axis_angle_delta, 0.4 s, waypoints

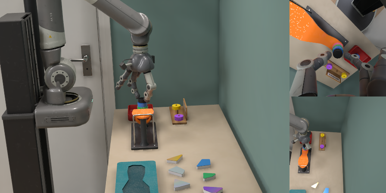R 378 -7 144, -1 -1 -100, -60 80 0, 38, tips 0 -31 176, 30 124 157, 0 30 178, -30 125 157. Camera 374 -1842 755, 1 95 -32, 100 -2 -4

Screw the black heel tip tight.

position: 0.0 0.0 0.0; rotation: -0.07 -0.02 -1.00 0.4; gripper: 2.9; thumb: 0.0 0.4 0.0; index: 0.0 0.1 0.0; middle: 0.0 -0.5 0.0; ring: 0.0 0.0 0.0
